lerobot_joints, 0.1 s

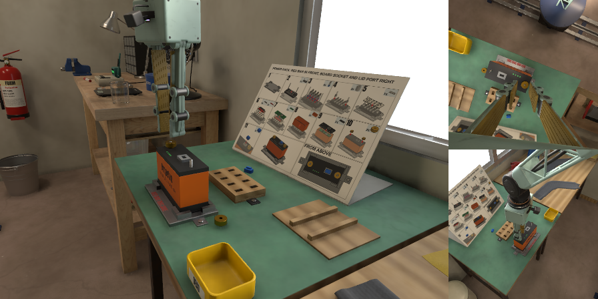R joints 10 41 99 0 40 -23, 819 -136 160, 0 0 -100, -23 97 0, 35. Torso joints 155. Camera 620 -736 325, 46 82 -34, 88 -48 2
{"j1.pos": 9.7, "j2.pos": 40.8, "j3.pos": 98.6, "j4.pos": -0.2, "j5.pos": 40.4, "j6.pos": -22.9, "grip.pos": 20, "t1.pos": 155.0}

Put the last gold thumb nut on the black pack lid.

{"j1.pos": 10.4, "j2.pos": 40.6, "j3.pos": 97.9, "j4.pos": -0.2, "j5.pos": 41.3, "j6.pos": -32.2, "grip.pos": 20, "t1.pos": 155.0}
